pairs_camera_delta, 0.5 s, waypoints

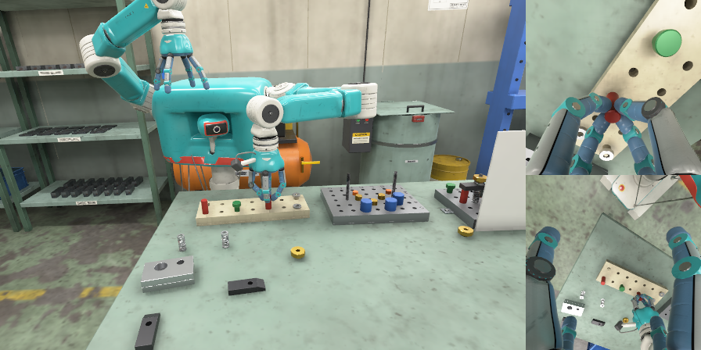R -221 -241 845, 4 93 36, 97 4 -22, 126, tips 0 -73 123, 72 0 123, 0 72 123, -72 0 123. L 12 54 790, 4 93 37, -99 0 10, 10, tips 0 11 123, 12 0 122, 0 -13 123, -12 0 123. Base. Camera 395, -4 -93 -36

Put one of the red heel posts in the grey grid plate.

R: position x=+0 y=+0 z=+0 | L: position x=-1 y=-27 z=-11 grip=-10 thumb thumb_x=+0 thumb_y=-15 thumb_z=-9 index index_x=-21 index_y=+0 index_z=-13 middle middle_x=+0 middle_y=+22 middle_z=-13 ring ring_x=+21 ring_y=+0 ring_z=-13
